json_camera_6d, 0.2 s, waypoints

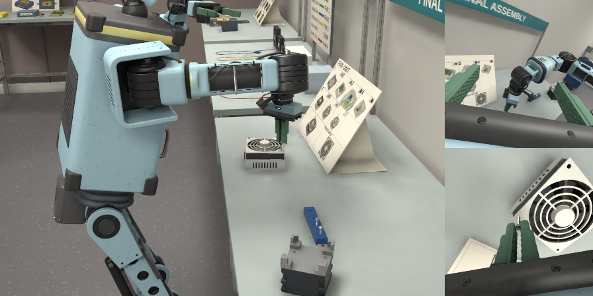R 186 -30 1731, 2 92 39, -78 -23 59, 8. L 10 -437 1804, 75 30 -59, -65 18 -74, 110. Base. Camera 756, -2 -92 -39
{"right": {"position": [0.186, -0.030, 1.731], "rotation": [-0.631, 0.317, -0.708, -0.775, -0.229, 0.589], "gripper": 0.008}, "left": {"position": [0.010, -0.437, 1.804], "rotation": [0.118, -0.936, -0.332, -0.651, 0.179, -0.738], "gripper": 0.110}, "base": [0.000, 0.000, 0.000]}

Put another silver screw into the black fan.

{"right": {"position": [0.186, -0.029, 1.731], "rotation": [-0.631, 0.316, -0.708, -0.775, -0.229, 0.589], "gripper": 0.000}, "left": {"position": [0.011, -0.437, 1.803], "rotation": [0.118, -0.936, -0.332, -0.651, 0.179, -0.738], "gripper": 0.110}, "base": [0.000, 0.000, 0.000]}
